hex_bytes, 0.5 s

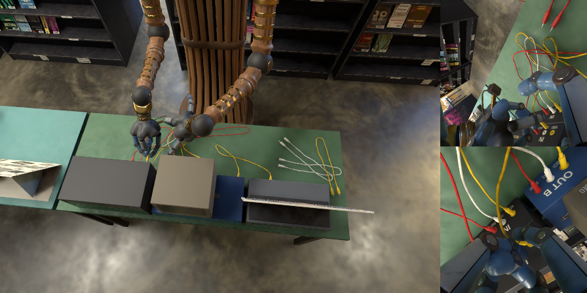R -366 1133 482, -5 81 -58, -7 -58 -81, 0, tips 0 17 154, 10 0 179, 0 -24 111, -10 0 178. L -223 1054 583, -48 77 42, 81 58 -13, 25, tips 0 22 163, 146 0 157, 0 -23 163, -146 0 158. Base. Camera 2061, -2 91 41, 100 3 0

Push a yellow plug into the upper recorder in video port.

818839837800800800FFF8008008008008008008008008008008008007F87FE802800800800DE5800800800800800800800800800800800800800800800
